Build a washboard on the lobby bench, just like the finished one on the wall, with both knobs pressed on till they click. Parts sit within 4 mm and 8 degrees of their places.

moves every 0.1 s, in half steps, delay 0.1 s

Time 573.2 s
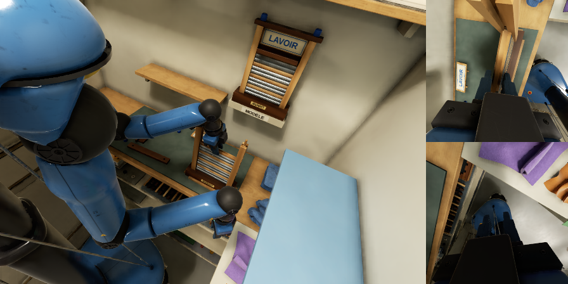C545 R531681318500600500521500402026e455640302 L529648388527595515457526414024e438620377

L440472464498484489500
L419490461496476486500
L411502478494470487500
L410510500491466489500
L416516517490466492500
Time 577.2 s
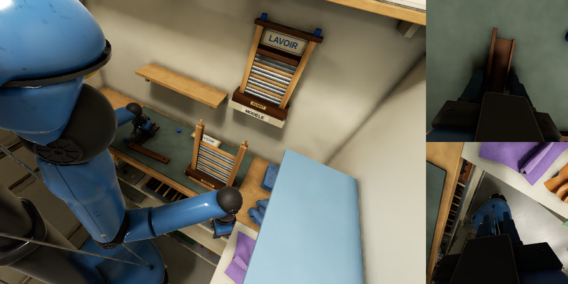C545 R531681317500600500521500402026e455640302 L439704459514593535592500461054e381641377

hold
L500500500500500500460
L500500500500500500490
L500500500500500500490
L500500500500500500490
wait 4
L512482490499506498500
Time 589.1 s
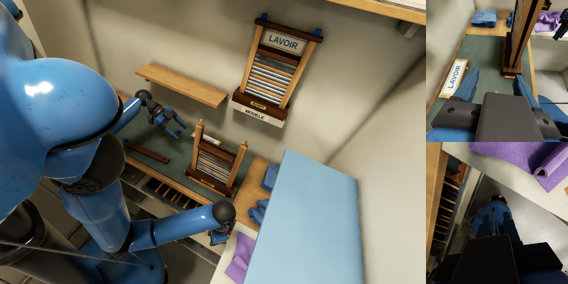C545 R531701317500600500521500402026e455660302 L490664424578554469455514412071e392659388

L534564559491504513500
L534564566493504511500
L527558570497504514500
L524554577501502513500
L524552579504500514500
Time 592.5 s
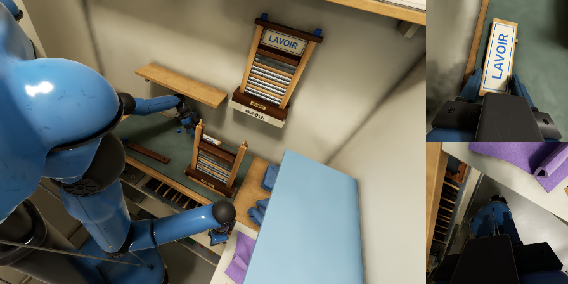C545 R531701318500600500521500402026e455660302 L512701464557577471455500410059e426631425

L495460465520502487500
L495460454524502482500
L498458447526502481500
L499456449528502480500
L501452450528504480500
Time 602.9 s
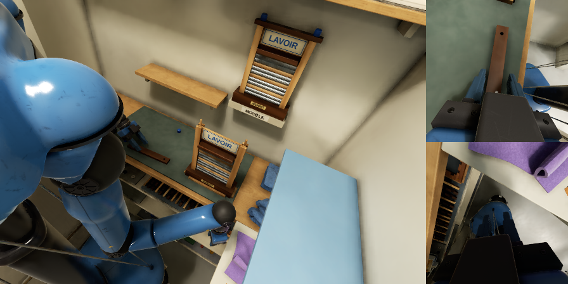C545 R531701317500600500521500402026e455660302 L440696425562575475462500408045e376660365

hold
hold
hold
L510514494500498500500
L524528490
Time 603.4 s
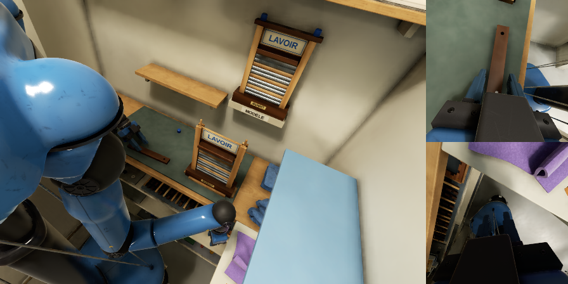C545 R531701317500600500521500402026e455660302 L441697425562575475462500407045e377660365

L528532487
L522526491
L511514495
L504504500
hold
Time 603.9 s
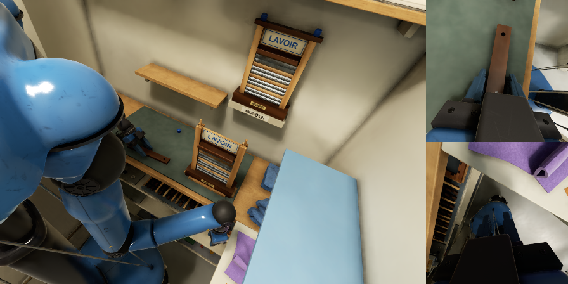C545 R531701317500600500521500402026e455660302 L446703422562575475463500407045e375660365

L500498500499500498460
L500498500500500500460
L500500500500500500460
hold
L498500501500500500460
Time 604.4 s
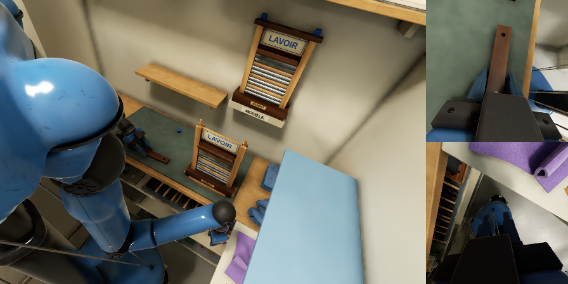C545 R531701317500600500521500402026e455660302 L446703422562574475463500407034e375660365

hold
hold
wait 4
L511478488
L526456474502502499500
L544446458502504499500
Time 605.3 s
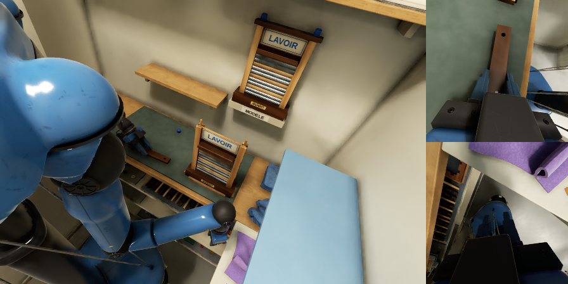C545 R531701318500600500521500402026e455660302 L448700421562575475463500407033e375660365

L559442447500504500500
L565442442500504500500
L564442444501504497500
L555450452501504497500
L541460465
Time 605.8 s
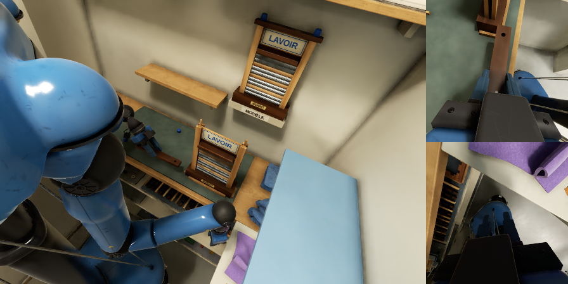C545 R531701317500600500521500402026e455660302 L464685406561575474459502409033e372660367

L523476481
hold
hold
hold
L519482486500502500500
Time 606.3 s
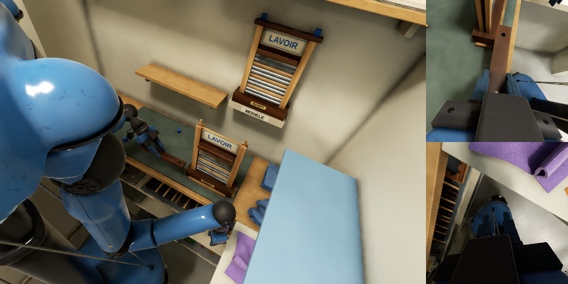C545 R531701317500600500521500402026e455660302 L468680402561575474459502409033e373660370

L539462468
L552448458
L558440454502502499500
L563434453
L561432455500502500500
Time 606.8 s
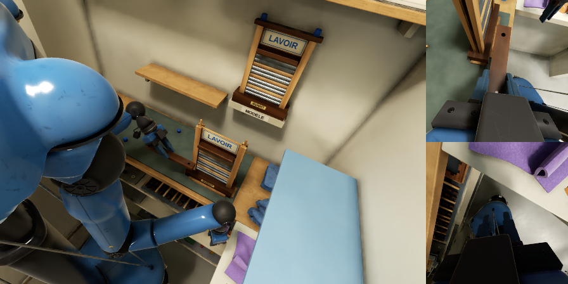C545 R531701317500600500521500402026e455660302 L481668393561575474457503410033e380661375

L559430458
L559428463
L560426465500500500500
L559424470
L558420476500498500500
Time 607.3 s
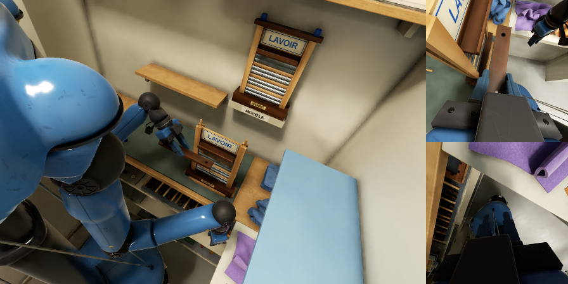C545 R531701318500600500521500402026e455660302 L498648382560575474457503410033e402658382

L557418481
L555418487499498498500
L555416494
L556416507497500499500
L557420519496500498500
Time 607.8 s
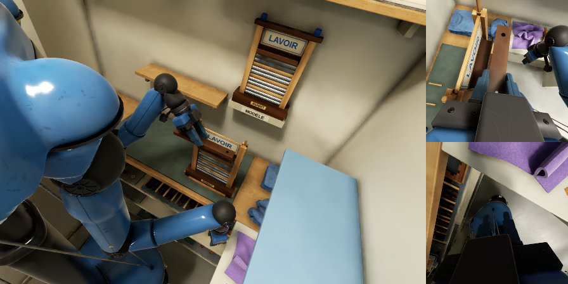C545 R531701317500600500521500402026e455660302 L514626378561575474459502409033e428647384

L560432536494502494500
L559448548495504492500
L543478542496506493500
L525506529497506495500
L510512515
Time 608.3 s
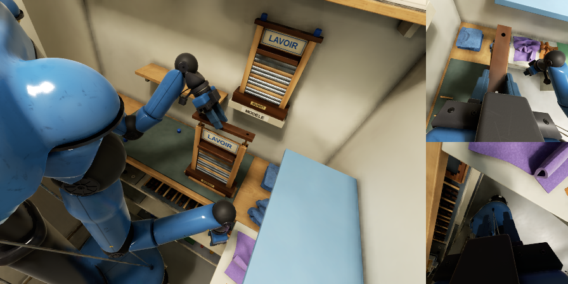C545 R532701318500600500521500402026e455660302 L528613387563571468455500411033e443634392

L500504504
hold
hold
hold
L500500500
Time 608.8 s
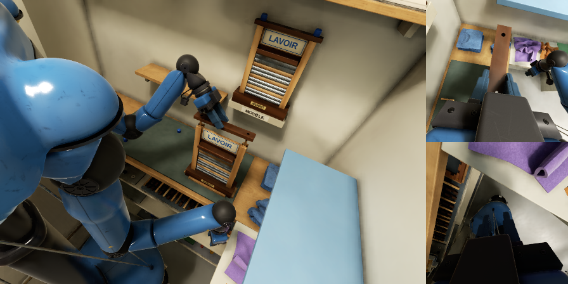C545 R531701317500600500521500402026e455660302 L529614389563571468455500411033e442634394

L500502500
L501506497502500499500
L501508497
L499510498
L499512498
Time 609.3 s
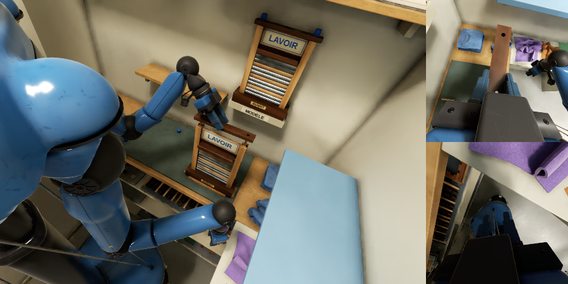C545 R531701317500600500521500402026e455660302 L529615388563571469455501411033e442635393

hold
hold
hold
hold
L500494500
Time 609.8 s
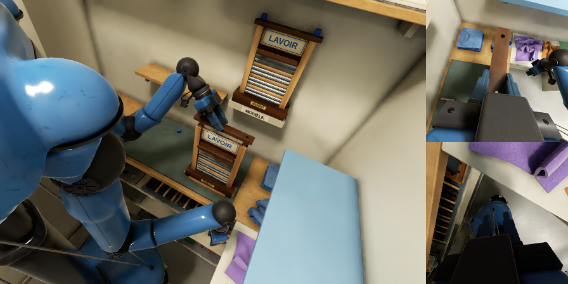C545 R531701317500600500521500402026e455660302 L529616388563571469455501411033e441635393

L500486500
L500488500
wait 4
L499498498
hold
hold
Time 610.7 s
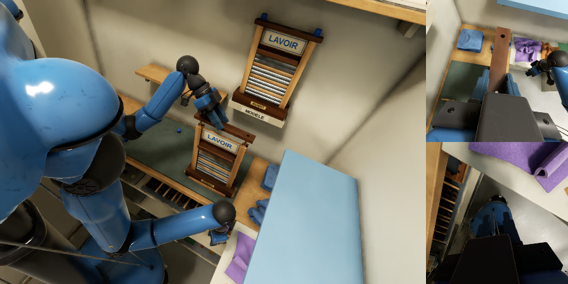C545 R531701317500600500521500402026e455660302 L529615388563571468455501411033e442634393

L500498500
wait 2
L498498501499500498500
L497498499498500497500
L497500499497500495500
L498500501497500495500
L500500500498500497500
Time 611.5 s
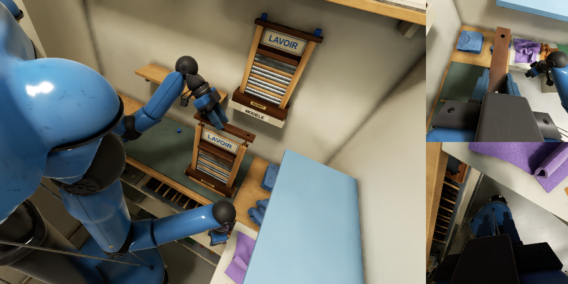C545 R531701317500600500521500402026e455660302 L529614388565569467455501411033e441635393

L500502500500500496500
L500508500
L500512500
hold
L497502499
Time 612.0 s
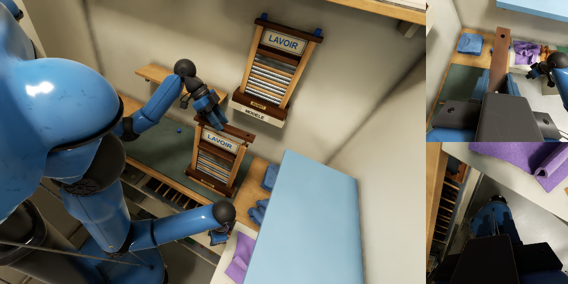C545 R531701317500600500521500402026e455660302 L529616388567567467455501411033e439637393

hold
hold
L500502500498500501500
L500506500497500502500
L500512500499500503500
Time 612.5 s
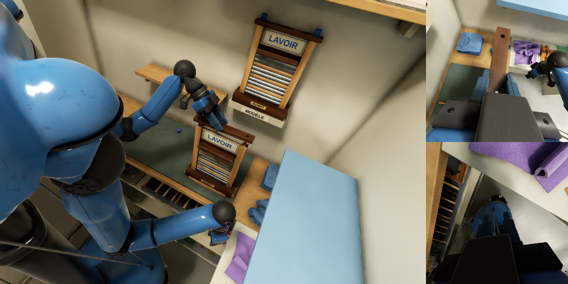C545 R531701317500600500521500402026e455660302 L529617388567567467455501411033e439637393

L500518500502500503500
L499524498503500505500
L499526498503500508500
L500518500
L500506500501500502500
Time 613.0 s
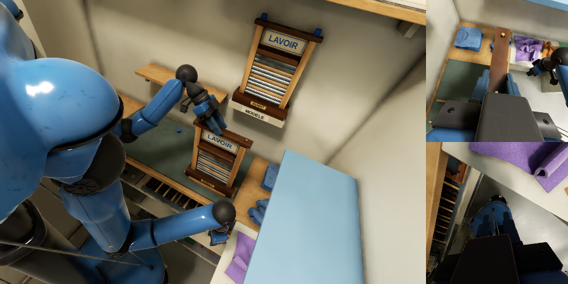C545 R531701317500600500521500402026e455660302 L529622388563570467455499411033e438638392

hold
hold
L500498500500500500514
L500498500500500500513
hold
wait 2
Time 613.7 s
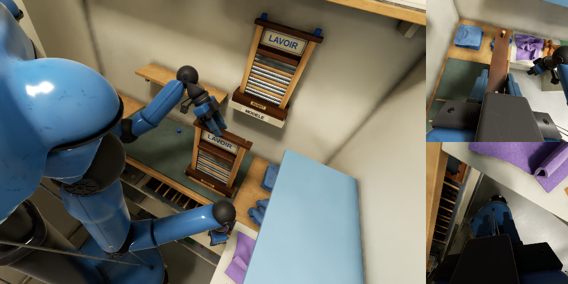C545 R531701317500600500521500402026e455660302 L529623388563571468455499411044e438638392

hold
hold
L500500500
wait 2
L484484508
L474468519500500500488
L492468543499502498500
L516474563501504497500
